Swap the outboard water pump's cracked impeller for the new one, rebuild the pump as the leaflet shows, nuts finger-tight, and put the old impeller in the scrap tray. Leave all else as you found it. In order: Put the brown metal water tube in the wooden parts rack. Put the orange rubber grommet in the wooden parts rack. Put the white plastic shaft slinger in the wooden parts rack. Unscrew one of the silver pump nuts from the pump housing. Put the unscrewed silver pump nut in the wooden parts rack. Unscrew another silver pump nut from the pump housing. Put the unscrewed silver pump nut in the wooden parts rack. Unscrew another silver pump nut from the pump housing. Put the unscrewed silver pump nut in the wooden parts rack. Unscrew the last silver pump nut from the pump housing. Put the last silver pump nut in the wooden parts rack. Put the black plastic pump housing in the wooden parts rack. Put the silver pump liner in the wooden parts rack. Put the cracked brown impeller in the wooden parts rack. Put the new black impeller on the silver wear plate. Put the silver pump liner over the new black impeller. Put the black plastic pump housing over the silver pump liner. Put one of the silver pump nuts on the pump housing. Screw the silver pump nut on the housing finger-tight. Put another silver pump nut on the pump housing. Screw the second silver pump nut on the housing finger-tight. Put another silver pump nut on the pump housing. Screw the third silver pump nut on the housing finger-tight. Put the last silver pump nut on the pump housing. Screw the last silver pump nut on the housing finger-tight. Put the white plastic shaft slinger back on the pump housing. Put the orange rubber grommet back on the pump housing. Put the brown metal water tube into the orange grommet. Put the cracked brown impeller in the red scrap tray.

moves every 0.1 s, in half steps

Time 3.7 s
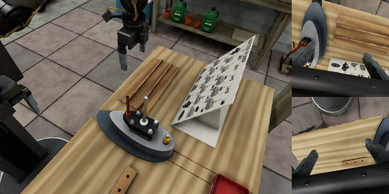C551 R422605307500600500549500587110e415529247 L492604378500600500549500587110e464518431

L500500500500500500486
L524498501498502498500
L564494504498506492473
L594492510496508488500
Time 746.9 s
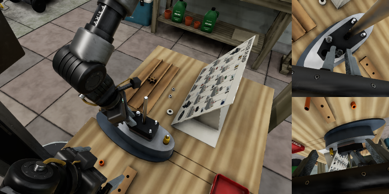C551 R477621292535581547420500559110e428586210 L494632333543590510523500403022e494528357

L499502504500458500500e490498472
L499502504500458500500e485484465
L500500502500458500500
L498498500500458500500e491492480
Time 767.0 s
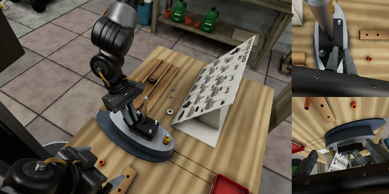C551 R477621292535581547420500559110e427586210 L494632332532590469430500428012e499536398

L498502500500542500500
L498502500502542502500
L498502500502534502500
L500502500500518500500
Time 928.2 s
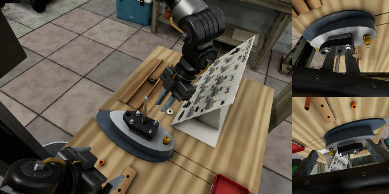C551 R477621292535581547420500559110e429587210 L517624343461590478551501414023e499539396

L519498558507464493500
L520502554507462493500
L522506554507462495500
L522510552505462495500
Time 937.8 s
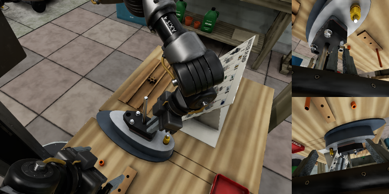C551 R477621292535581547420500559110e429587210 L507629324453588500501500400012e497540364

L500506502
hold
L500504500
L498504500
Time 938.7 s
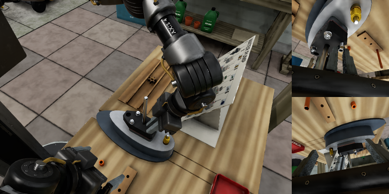C551 R477621292535581547420500559110e429587210 L507630324453588499501500400012e497541364

L502510500
L500512500
hold
L502504502
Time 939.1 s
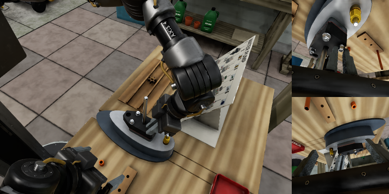C551 R477621292535581547420500559110e429587210 L507632324453588499501500400012e497542364

L502502502
hold
hold
L502502502500516500500
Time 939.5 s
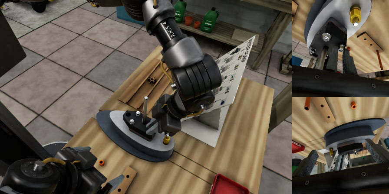C551 R477621292535581547420500559110e429587210 L507632324453588499501500400012e497542364

L502504502500534500500
L501504504500542500500
L501504504500544498500
L501504504500542498500
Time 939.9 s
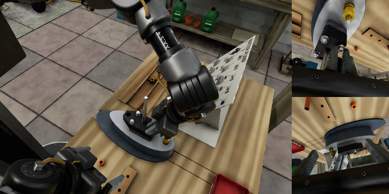C551 R477621292535581547420500559110e429587210 L507632324454588511476500403012e494540353

L503504505500542500500
L504504503500544500500
L504502503500544498500
L503504505500544498500
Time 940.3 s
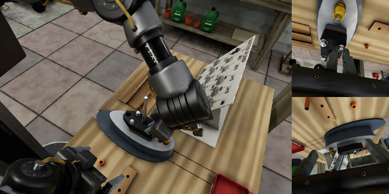C551 R477621292535581547420500559110e429587210 L507632325460588524448500414012e489539344

L503504505500544500500
L503504505500544500500
L504502503500542500500
L504502503500542500500
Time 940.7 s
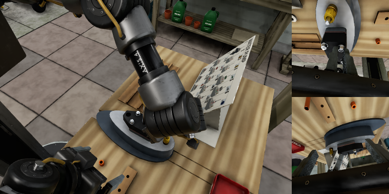C551 R477621292535581547420500559110e429587210 L507632325469588535425500434012e486538338

L502502502500544500500
L502502502500544500500
L502502502500544500500
L502502502500542500500e496490497
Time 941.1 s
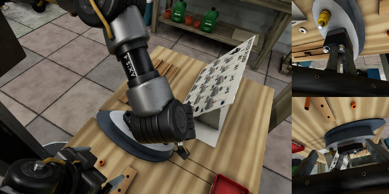C551 R477621292535581547420500559110e429587210 L508632325481588543409500459012e484535335

L502504502500542500500
L502504502500542500500e502496502
L502502500500542500500
L502502500500542502500
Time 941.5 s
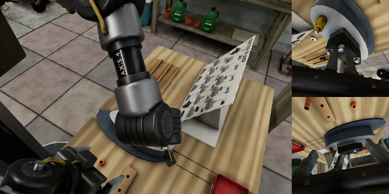C551 R477621292535581547420500559110e429587210 L508632325495588547401501487012e484533335

L502504500500542502500e501490506
L500502500500542500500e506494513
L500502500500542502500
L500504500500542502500
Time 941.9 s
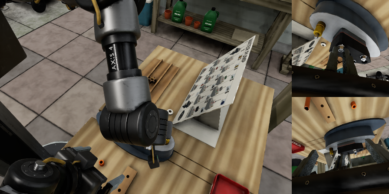C551 R477621292535581547420500559110e429587210 L509632325509588547402500517012e484531337

L500504502500542502500e506488513
L500504502500542502500e511494520
L498504502500540502500
L498504502500526502500
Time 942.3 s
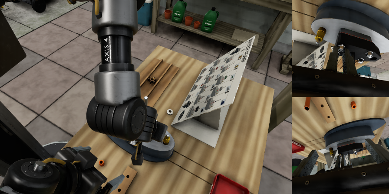C551 R477621292535581547420500559110e429587210 L509632325522588542411501545012e485528339

hold
hold
L496504501500500502515
L496504501500500502510
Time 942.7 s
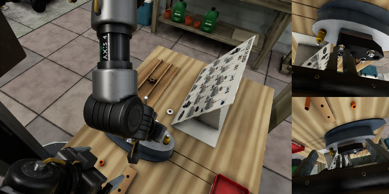C551 R477621292535581547420500559110e429587210 L509632325524588541413500549016e485528340

hold
hold
hold
hold
L500498500500498500500
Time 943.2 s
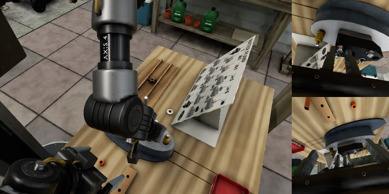C551 R477621292535581547420500559110e429587210 L509632325523588541413500549022e486528340

L500498500500484500500
L500498500500468500500
L500500500500458500500
L500500502500456500500
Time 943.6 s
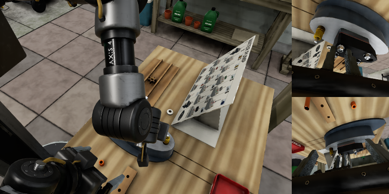C551 R477621292535581547420500559110e429587210 L509632325513588545404500529022e486530339

L498500502500458500500
L498500500500458500500
L498498500500458500500
L498500502500458500500
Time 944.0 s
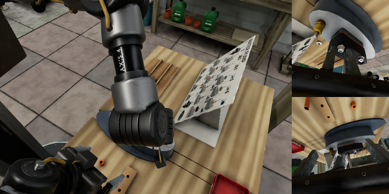C551 R477621292535581547420500559110e429587210 L508632325499588547400500499022e486535338

L498500502500458500500e497514491
L498500500500458500500
L498500500500458500500
L498502500500458500500e497512493
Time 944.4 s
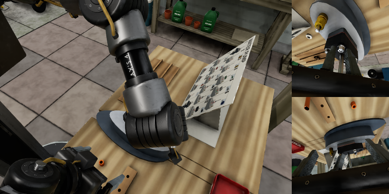C551 R477621292535581547420500559110e428587210 L508632325485588544405500469022e486538337

L500500498500458500500
L498500498500460500500
L498502500500458500500e499510504
L498500500500458500500
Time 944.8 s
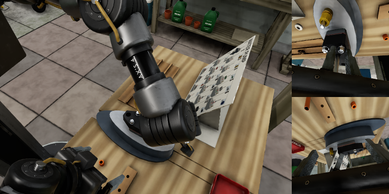C551 R477621292535581547420500559110e428587210 L508633325473588538418500443022e486540337

L498498500500458500500e506500513
L498498500500458500500
L496500499500458500500
L496502497500458500500e514506528
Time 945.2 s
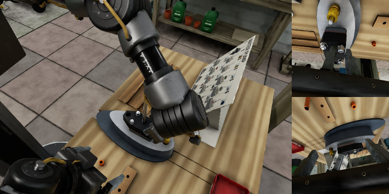C551 R477621292535581547420500559110e428587210 L507632325463588529439500421022e488541340

L500500498500458500500
L500500500500460500500
L500496498500458500500e520498540
L500500500500458500500
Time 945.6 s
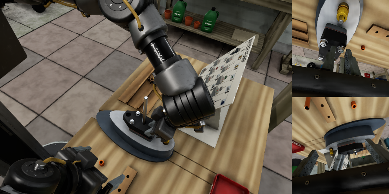C551 R477621292535581547420500559110e429587210 L507632324456588517464500407022e491542347

L500498500500458500500e521498550
L498500498500458500500
L498500498500458500500
L498500500498460500500
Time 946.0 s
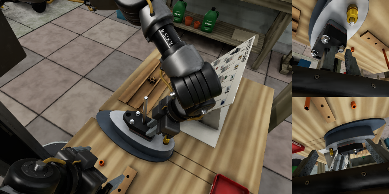C551 R477621292535581547420500559110e429587210 L507632324453588504493501400022e495542358

L500498500498474500500
hold
hold
hold
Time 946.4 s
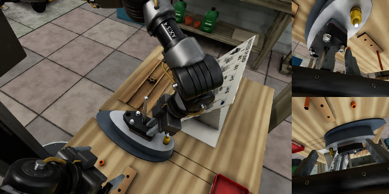C551 R477621292535581547420500559110e429587210 L507632324453588499501500400022e497543364

hold
L500500500500500500478
L500500502
hold
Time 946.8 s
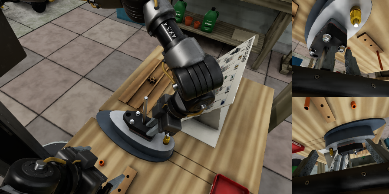C551 R477621292535581547420500559110e429587210 L507632324453588499501500400016e497543364

hold
hold
hold
L500500502500502500500
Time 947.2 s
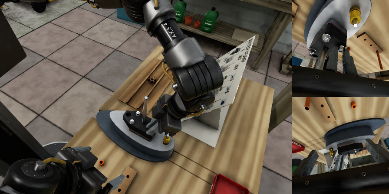C551 R477621292535581547420500559110e429587210 L507632324453588499501500400012e497543364

L500500502500516500500
L500500502500532500500
L500502502500542500500
L500502502500544500500
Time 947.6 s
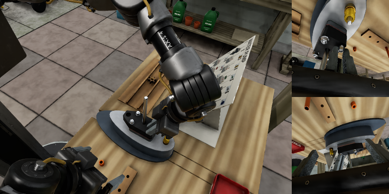C551 R477621292535581547420500559110e429587210 L507632324454588509479500402012e495542356

L502500502500544500500
L502500502500542500500
L502500502500542500500
L501500504500542500500
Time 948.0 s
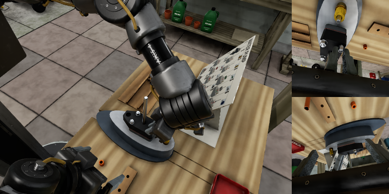C551 R477621292535581547420500559110e429587210 L507632324459588523451500413012e490540345

L501500504500542500500
L501500504500542500500
L501500504500542500500
L501500504500542500500
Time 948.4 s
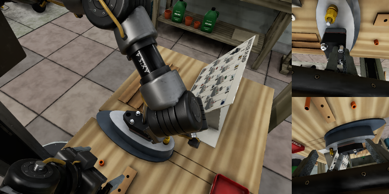C551 R477621292535581547420500559110e429587210 L508632325467588534427500431012e487539339

L501500504500542500500
L501500504500542500500
L502500502500542500500
L502500502500542500500
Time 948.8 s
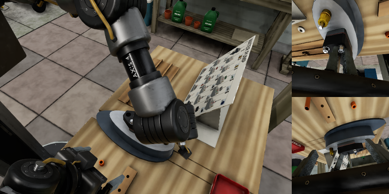C551 R477621292535581547420500559110e429587210 L508632325479588542410500456012e485537336

L499500504500542500500e495486495
L499500504500542500500e500490502
L501500504500542500500
L501498504500540500500
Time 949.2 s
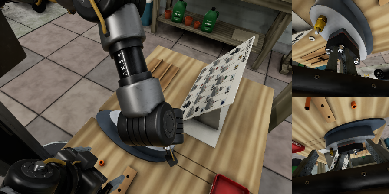C551 R477621292535581547420500559110e429587210 L508632325493588546401500484012e484534335

L501500504500542500500e501490504
L502500502500542500500
L502500502500540500500
L502500502502540500500e503492509
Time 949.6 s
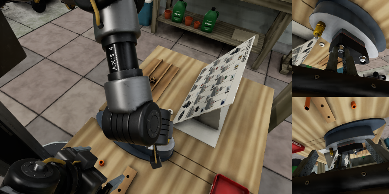C551 R477621292535581547420500559110e429587210 L509632325507588546401500514012e484531336

L502500502502542500500
L502500502500542500500e508490515
L502500502500542500500
L502500502500540500500e506490515
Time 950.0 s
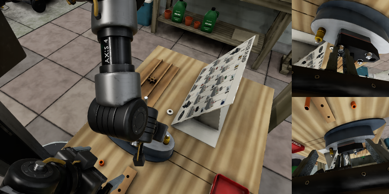C551 R477621292535581547420500559110e429587210 L509632325521588542410501543012e485529339

L501500504500526502500
L499500504
L499500504502500500500
hold
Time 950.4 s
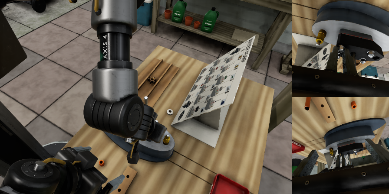C551 R477621292535581547420500559110e429587210 L509632325524588540413500550012e485528340

hold
L499496504
L497494504
L497492504
hold
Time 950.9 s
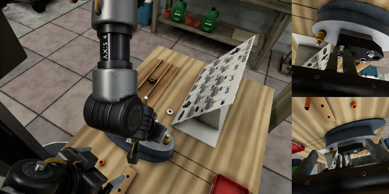C551 R478621292535581547420500559110e429587210 L509632325523588540413500550012e485527340

hold
L497492504500498500514
L497492504502498500510
hold
L498494502
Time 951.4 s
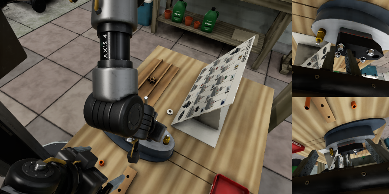C551 R477621292535581547420500559110e429587210 L509631326523588541413500549022e485527340

L498500500500496500500
L500504500500482500500
L500504500500468500500
L500502500500460500500
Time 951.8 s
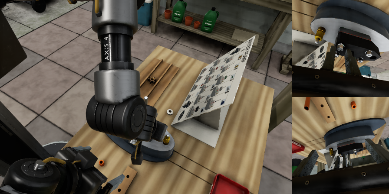C551 R477621292535581547420500559110e429587210 L509631326519588543408500539022e485529339

L500502502500458500500
L500500502500458500500
L498500502500458500500
L496500499500458500500
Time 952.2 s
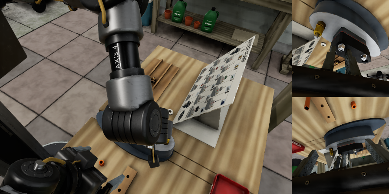C551 R477621292535581547420500559110e429587210 L509632326505588547401500511022e486533338

L496500499500456500500
L496500499500458500500e497514491
L498500500500458500500
L498498498500458500500
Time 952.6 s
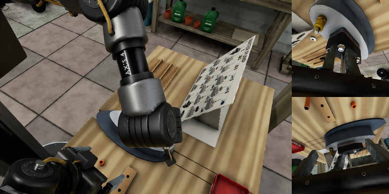C551 R477621292535581547420500559110e429587210 L508632325491588546402500481022e485537337

L498500498500458500500e501512496
L498500500500458500500
L498500500500458500500e500508500
L500502502500458500500
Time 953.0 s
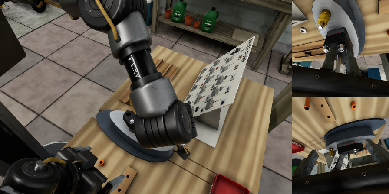C551 R477621292535581547420500559110e429587210 L508632325478588541412500453022e486540337

L500500500500458500500e505504509
L500500500500458500500
L498500500500458500500e509500518
L496500499500458500500
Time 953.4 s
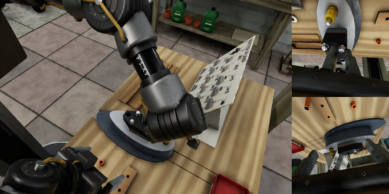C551 R477621292535581547420500559110e429587210 L508632325466588533430500429022e487541339

L496500499500458500500
L496502497500458500500e517500531
L498500498500458500500
L498500498500458500500
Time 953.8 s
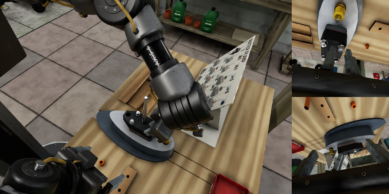C551 R477621292535581547420500559110e429587210 L507632325458588522454500411022e490541345

L500502498498458500500e520502552
L500502498498458500500
L500500498500458500500
L500498498500458500500
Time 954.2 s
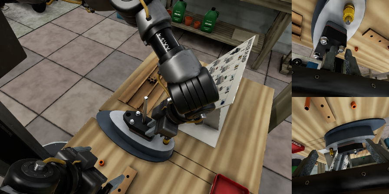C551 R477621292535581547420500559110e429587210 L507632324454588508482500402022e495542356

L500500498500460500500
L500500500500474500500
hold
hold
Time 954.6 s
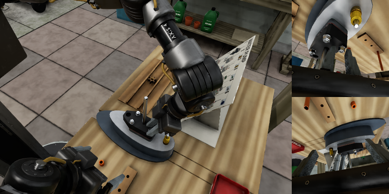C551 R477621292535581547420500559110e429587210 L507632324453588500501500400022e497543363

L498500498
hold
L500500500498500500478
hold
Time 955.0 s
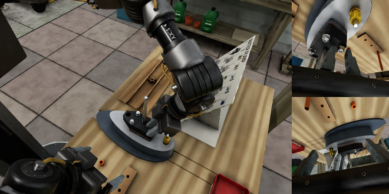C551 R477621292535581547420500559110e429587210 L507632324453588500501500400020e497544363

hold
hold
hold
hold
L498502502502508500500
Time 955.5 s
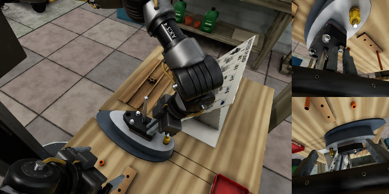C551 R477621292535581547420500559110e429587210 L507632324453588499501499400012e497543364

L497502504502524500500
L497502504500538500500
L497502504500544500500
L499502504502544500500
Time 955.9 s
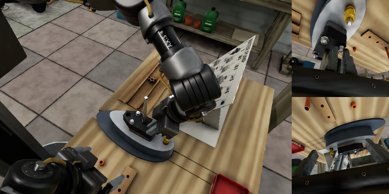C551 R477621292535581547420500559110e429587210 L507632324454588509480500402012e494542355

L497502504500544500500
L499502504500544500500
L499500504500544500500
L499500504500544500500
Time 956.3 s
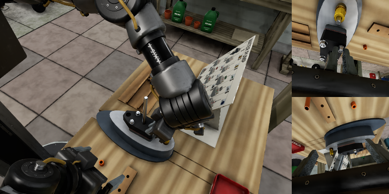C551 R477621292535581547420500559110e429587210 L508632324459588523451500413012e490540345

L499500504500542500500
L499500504502542500500
L499500504500542500500
L501500504500544500500
